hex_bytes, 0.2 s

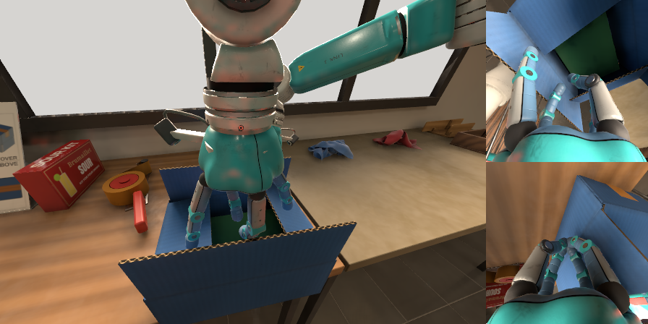R 34 229 317, -19 92 -33, -26 -38 -89, 0, tips 0 -5 123, 5 0 123, 0 5 123, -5 0 123. L -3 169 143, -1 100 1, -41 -1 91, 10, tips 0 10 123, 62 0 128, 0 -13 124, -73 0 123. Base. Head -16 30. Camera 346, 0 50 87, 100 0 0

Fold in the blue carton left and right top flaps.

800800800800800800FFF8008008008008008008008008008008008007DC88982581580294AF078008008008008008008008287F2800800800800800800800800
